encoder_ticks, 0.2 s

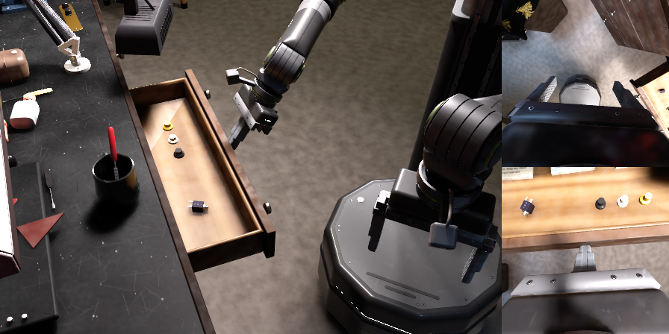R joints -28 21 112 -6 -61 54, 294 -437 35, 39 -38 -84, -71 -71 0, 0. L joints 53 -17 62 -6 -113 23, 600 -13 245, 0 0 -100, 0 -100 0, 110. Torso joints 728. Camera 1065 -46 807, -65 -29 -70, -41 91 0
1727,2290,3321,1980,1352,2665,0,2653,1851,2749,1981,767,2306,110,728

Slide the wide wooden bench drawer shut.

1756,2317,3282,1976,1378,2687,2,2653,1851,2749,1981,766,2306,110,728
